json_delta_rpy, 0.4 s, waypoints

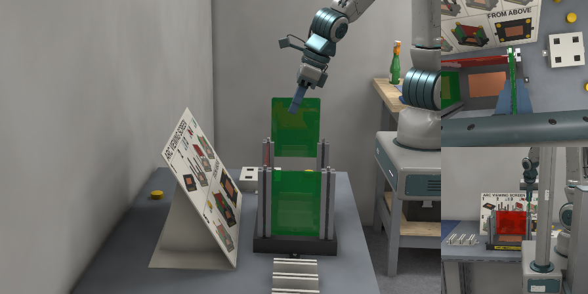R 437 174 285, 37 -2 -93, -4 -100 0, 4. Base. Camera 495 1586 619, 9 -95 -30, -100 -9 -2

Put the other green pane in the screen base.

{"arm": {"position": {"x": -0.5, "y": -0.8, "z": -10.2}, "rotation": {"roll": 0.1, "pitch": 0.0, "yaw": 0.0}, "grip": 0.00}, "base": {"forward": 0.1, "left": 0.0, "turn_left": 0.0}}
